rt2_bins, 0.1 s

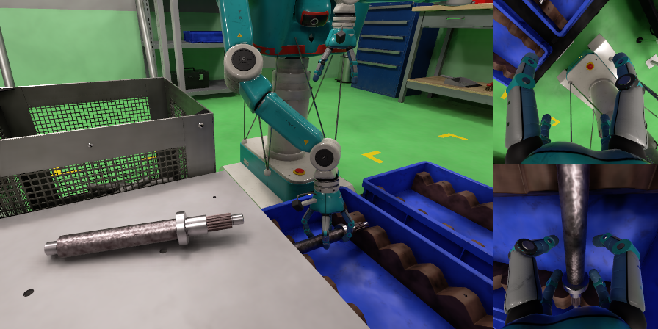R 526 -219 263, 22 0 -97, -68 71 -16, 69, tips 0 -41 123, 41 0 123, 0 41 123, -41 0 123. L 287 -42 610, 0 0 -100, 0 -100 0, 126, tips 0 73 123, 73 0 123, 0 -73 123, -73 0 123. Camera 936 -657 745, -80 40 -45, 44 90 1

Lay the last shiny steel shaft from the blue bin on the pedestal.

0 128 128 128 128 128 128 135 128 129 128 127 128 128 128 127 128 129 128 128 128 128 128 128 128 128 0 128 128 128 128 128 128 128 128 128 128 128 128
